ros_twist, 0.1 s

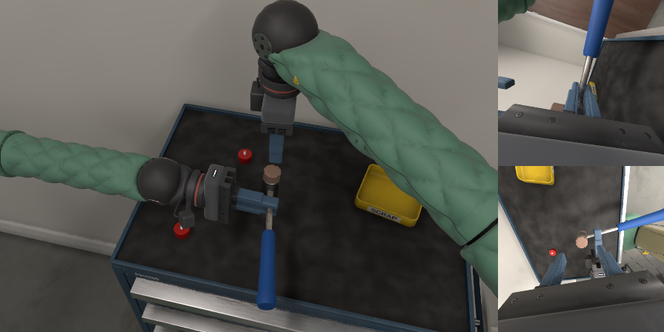R 686 -239 244, 0 0 -100, -97 -23 0, 59. L 638 -249 123, 14 -99 -5, -6 5 -100, 10. Camera 177 -386 817, 59 23 -77, 36 -93 0

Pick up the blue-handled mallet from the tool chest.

right_twist: {linear: {x: -0.016, y: 0.015, z: -0.008}, angular: {x: 0.00, y: -0.01, z: -0.15}}
right_gripper: {position: 0.056}
left_twist: {linear: {x: -0.004, y: -0.004, z: 0.003}, angular: {x: -0.12, y: -0.09, z: 0.05}}
left_gripper: {position: 0.000}
